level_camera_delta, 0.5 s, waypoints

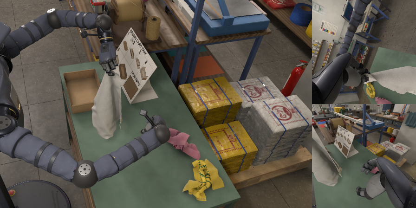R 78 1087 909, -47 82 32, 56 0 83, 46, tips 15 16 124, 24 77 125, 6 77 125, -10 40 66, -21 39 59. L -98 953 1096, 36 92 -13, 11 9 99, 0, tips 13 -38 125, 24 -46 124, 6 -49 126, -10 -43 56, -22 -42 51. Base. Camera 2270, 8 72 69, 99 -11 0

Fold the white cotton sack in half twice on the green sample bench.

R494509492499507500501t500500500i501500500m500500500r500500499l500500500 L506499503499485503500t505472489i496509496m498513493r500500500l501501500
